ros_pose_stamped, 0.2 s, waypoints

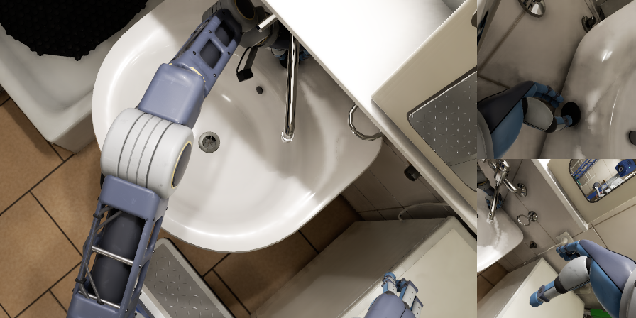R 568 -20 1245, 0 0 -100, 100 0 0, 81, tips 13 -10 103, 18 89 104, 3 90 105, -11 90 102. L 832 349 885, 9 -6 -99, -81 58 -10, 27, tips 13 -20 104, 20 -59 105, 5 -60 105, -9 -34 56. Camera 518 154 1861, 9 10 -99, 76 -65 0
right_pose: {position: {x: 0.5683, y: -0.0201, z: 1.2452}, orientation: {x: -0.707, y: -0.707, z: 0.000, w: 0.000}}
right_gripper: {position: 0.0806}
right_thumb: {thumb_x: 0.0125, thumb_y: -0.0103, thumb_z: 0.1033}
right_index: {index_x: 0.0178, index_y: 0.0890, index_z: 0.1043}
right_middle: {middle_x: 0.0033, middle_y: 0.0896, middle_z: 0.1053}
right_ring: {ring_x: -0.0106, ring_y: 0.0899, ring_z: 0.1022}
left_pose: {position: {x: 0.8325, y: 0.3492, z: 0.8846}, orientation: {x: -0.458, y: 0.887, z: -0.046, w: 0.025}}
left_gripper: {position: 0.0268}
left_thumb: {thumb_x: 0.0126, thumb_y: -0.0200, thumb_z: 0.1043}
left_index: {index_x: 0.0198, index_y: -0.0592, index_z: 0.1052}
left_middle: {middle_x: 0.0052, middle_y: -0.0596, middle_z: 0.1053}
left_ring: {ring_x: -0.0087, ring_y: -0.0337, ring_z: 0.0556}

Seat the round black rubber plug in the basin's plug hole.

right_pose: {position: {x: 0.5683, y: -0.0202, z: 1.2452}, orientation: {x: -0.707, y: -0.707, z: 0.000, w: 0.000}}
left_pose: {position: {x: 0.8341, y: 0.3486, z: 0.8784}, orientation: {x: -0.459, y: 0.887, z: -0.046, w: 0.025}}
left_gripper: {position: 0.0273}
left_thumb: {thumb_x: 0.0122, thumb_y: -0.0191, thumb_z: 0.1046}
left_index: {index_x: 0.0198, index_y: -0.0590, index_z: 0.1054}
left_middle: {middle_x: 0.0052, middle_y: -0.0598, middle_z: 0.1054}
left_ring: {ring_x: -0.0087, ring_y: -0.0338, ring_z: 0.0556}
